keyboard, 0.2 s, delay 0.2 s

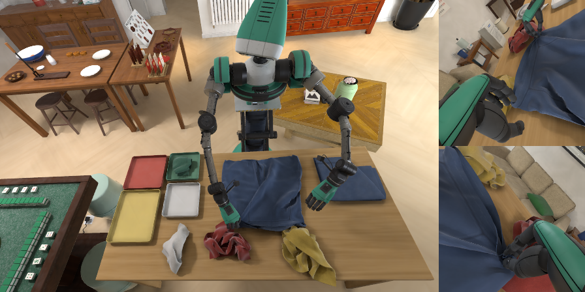R -18 1083 346, 9 99 -15, 52 -17 -84, 0, tips 14 37 125, 21 51 126, 6 52 127, -13 47 122, -28 49 110. L 348 981 407, -7 100 -5, 79 9 60, 36, tips 15 -21 124, 21 -72 125, 4 -72 125, -13 -73 122, -28 -75 109. Base. Camera 1108, -7 79 61, 100 9 0

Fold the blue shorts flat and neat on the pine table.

L> a18 f6 s11 q6
